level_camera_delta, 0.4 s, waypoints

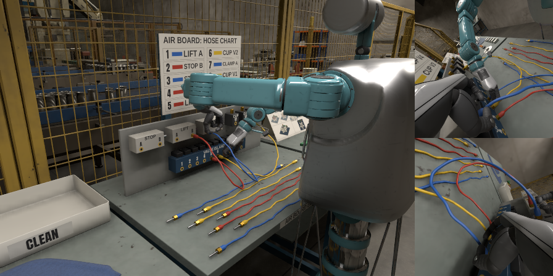R 99 481 1249, -26 92 28, -72 1 -70, 8, tips 18 31 107, 18 63 108, 7 43 73. L 27 351 1170, -1 100 1, -72 0 -70, 9, tips 18 -30 107, 18 -64 107, 6 -44 73. Base. Camera 541, 0 30 95, 100 0 0

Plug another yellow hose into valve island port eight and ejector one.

R534351474498503500501t500499500i500499499m499500500 L523457466500497500500t500499500i500500500m500500501 B500500500
